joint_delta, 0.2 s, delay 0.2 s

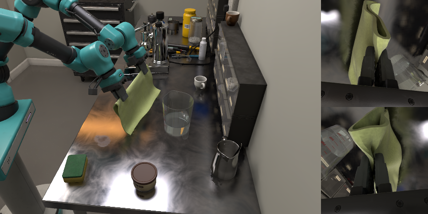R joints -21 32 113 -67 43 8, 652 -127 134, 42 -22 -88, -78 40 -48, 7. L joints -19 41 88 -26 32 98, 753 76 132, 41 -21 -89, 80 -39 46, 5. Camera 689 -921 678, 11 79 -60, 99 -14 0

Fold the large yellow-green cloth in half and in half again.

R489514600449453617498 L526474645417436576499
